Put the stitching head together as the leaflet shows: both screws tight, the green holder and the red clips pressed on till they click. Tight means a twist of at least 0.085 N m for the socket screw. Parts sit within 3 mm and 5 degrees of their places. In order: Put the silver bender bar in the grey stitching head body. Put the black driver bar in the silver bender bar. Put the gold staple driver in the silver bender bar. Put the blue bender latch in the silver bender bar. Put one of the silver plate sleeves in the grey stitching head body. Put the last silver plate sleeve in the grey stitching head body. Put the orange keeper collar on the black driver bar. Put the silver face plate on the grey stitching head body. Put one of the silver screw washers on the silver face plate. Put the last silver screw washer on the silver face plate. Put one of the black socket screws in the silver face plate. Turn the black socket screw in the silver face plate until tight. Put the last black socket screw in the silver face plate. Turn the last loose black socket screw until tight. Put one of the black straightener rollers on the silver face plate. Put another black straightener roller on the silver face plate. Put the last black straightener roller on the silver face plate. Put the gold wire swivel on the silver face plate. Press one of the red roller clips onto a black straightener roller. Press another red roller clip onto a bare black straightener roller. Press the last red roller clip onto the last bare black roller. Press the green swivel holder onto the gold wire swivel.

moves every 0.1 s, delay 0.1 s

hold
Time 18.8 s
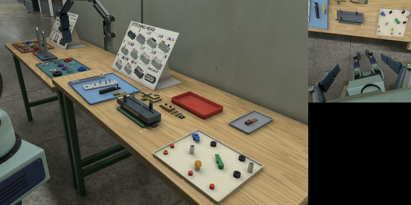C526 R455547429500600500586500449138e412456354

hold
hold
Re505500497
hold
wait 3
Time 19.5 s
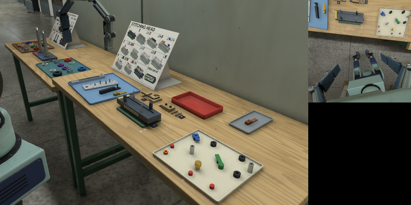C526 R455547429500600500586500449138e414456354

B501501498
B507505491
B517512480
B527519468
B535524458
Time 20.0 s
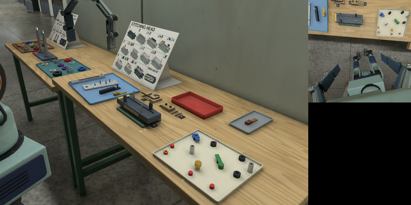C526 R458547432500600501584500446138e413456357

B541527450
B545529445
B546530445
B546530446
B542528450
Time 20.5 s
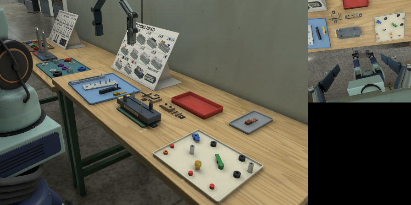C526 R473547450500600500572500430138e414456384

B536524456
B528519464
B519513475
B510506488
hold
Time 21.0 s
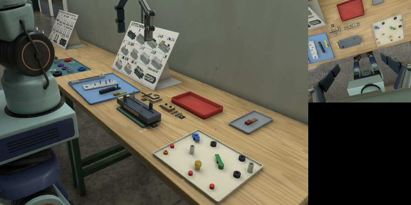C526 R485547460500600500561500421138e418456404

hold
hold
hold
hold
hold
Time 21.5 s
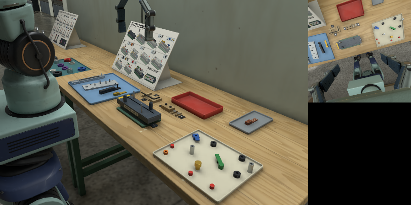C526 R485547460500600500561500421138e419456405

R499500501500500500460
R495500509500500500460
R489501519500500500460
R481502532500500500460
R475502541501500500460
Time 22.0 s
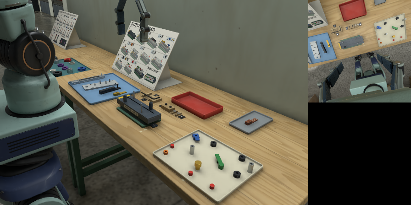C526 R482547465500600500561500421112e419456406

R472502545501500501460
R472502545501501501460
R473503546501501501470
R472504547
R472506547502500501500
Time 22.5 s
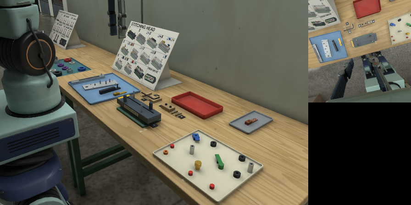C526 R466549491499600501560501420046e423456415

R473508547
R473509547502501501500
R473509547
R472510546502500501500
R471512546502500501500
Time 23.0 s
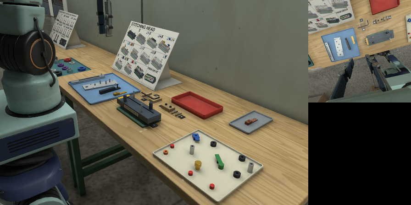C526 R451553517498600502560503420046e428459432

R472514546502500501500
R472515545502501501500
R473517544503501501500
R474520542
R475524541
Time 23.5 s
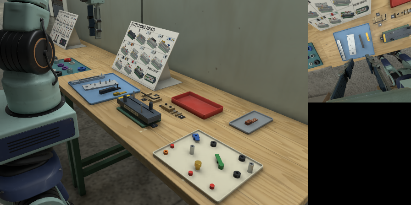C526 R435562541496600504559506419046e429467452

R476528542502500501500
R476531540502501501500
R477533537502501501500
R479539535
R483544531502500500500
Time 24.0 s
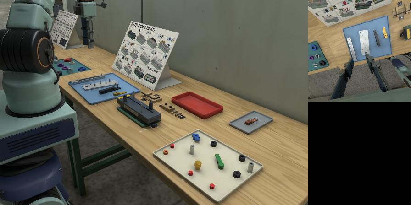C526 R421578563495600505558507419046e426481473

R486548525503500500500
R489548519503500501500
R493547513
R495546510
R498539506
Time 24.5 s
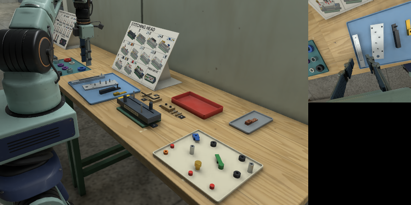C526 R414605574494600507558509419046e423499487

R501530503501501500500
R502520501
R501512501501500500500
R500506500
hold
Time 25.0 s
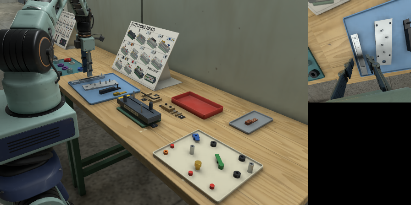C526 R414617575494600508557510419046e423507492

hold
hold
hold
R501506501
R502512501
R502514501500501500500
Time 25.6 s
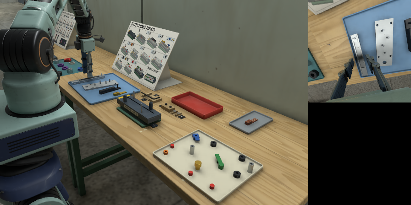C526 R414619575494599508557510419046e423508492

R501512501
R500509501
R500506501
hold
hold
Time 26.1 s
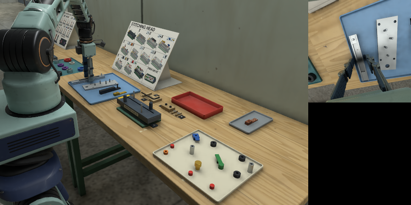C526 R415624576494599508557510418046e423511494

R499500499500500500471
hold
R500500500
hold
hold
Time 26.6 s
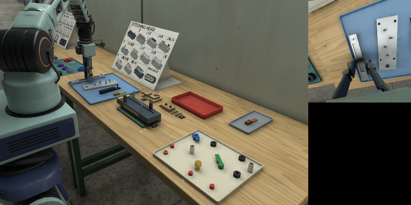C526 R415624576494599509557510418026e423511494

hold
hold
hold
R500491500
R501480499
R505464495500505500500
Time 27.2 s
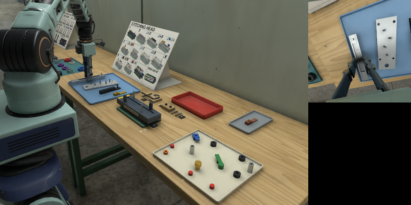C526 R415621576494599508557510418025e423509493

R510455487499510501500
R519459476498513501500
R527470467498515501500
R531480461498517501500
R533486457497519500500
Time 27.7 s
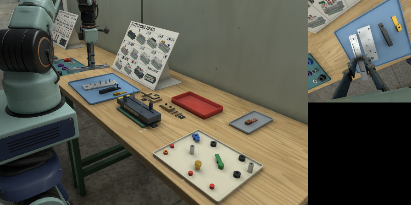C526 R424604564495600508537510408025e426493483

R533491456497521500500
R533494457497522500500
R534496457497523501500
R532497457497523501500
R533498457497523500500
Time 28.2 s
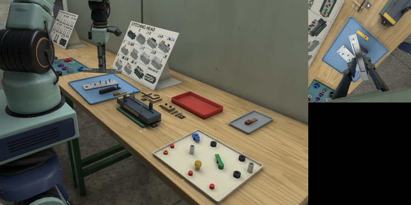C526 R443600539496600506496506400025e430478469

R532499457497523499500
R532499457497523500500
R532498457497522500500
R533498456498521499500
R532499456498521499500
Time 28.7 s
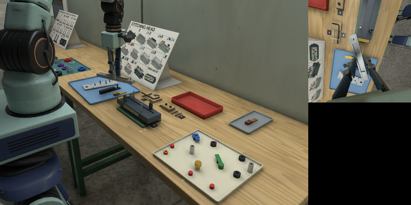C526 R462600513499600503450502413025e433469455

R533498457498520500500
R534497458498518500500
R533498459498515499500
R528499463498512499500
R521502472499509499500
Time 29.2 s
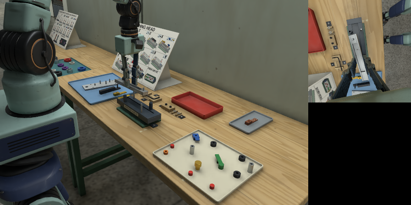C526 R478599492500600501427500432025e436466449

R516505480499506499500
R509507489499503500500
R503508497
R500505500
R500501500500500499500
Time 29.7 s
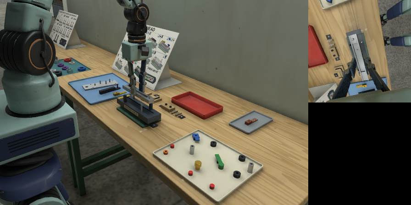C526 R484603485500600500421500438025e440467448

hold
hold
hold
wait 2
R498506499503500497500
R497514498505500495500
